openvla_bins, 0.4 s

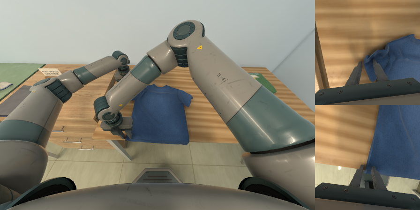R -169 171 578, 5 61 79, 100 -4 -4, 32. L -194 -96 785, 5 62 79, 100 -7 0, 41. Base. Head 0 52. Camera 574, 0 -62 -79

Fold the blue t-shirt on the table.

130 128 128 128 128 128 43 129 129 129 128 128 128 52 128 128 128 128 128
